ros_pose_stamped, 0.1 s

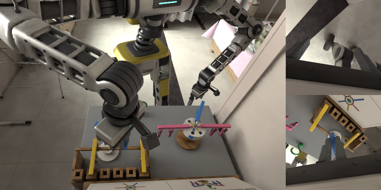R 454 -306 1000, 0 0 -100, 49 -87 0, 11. L 219 251 642, 0 0 -100, 26 -97 0, 110. Base. Camera 642 -372 1405, -57 34 -74, 43 90 7
right_pose: {position: {x: 0.4542, y: -0.3059, z: 1.0000}, orientation: {x: -0.967, y: -0.255, z: 0.000, w: 0.001}}
right_gripper: {position: 0.0109}
left_pose: {position: {x: 0.2186, y: 0.2505, z: 0.6419}, orientation: {x: 0.991, y: 0.130, z: 0.000, w: 0.000}}
left_gripper: {position: 0.1100}
base: {forward: 0.0000, left: 0.0000, turn_left: 0.000}

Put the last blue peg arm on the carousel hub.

right_pose: {position: {x: 0.4570, y: -0.2819, z: 1.0000}, orientation: {x: -0.942, y: -0.334, z: 0.000, w: 0.001}}
right_gripper: {position: 0.0000}
left_pose: {position: {x: 0.2185, y: 0.2505, z: 0.6419}, orientation: {x: 0.991, y: 0.130, z: 0.000, w: 0.001}}
base: {forward: -0.0001, left: -0.0001, turn_left: 0.000}
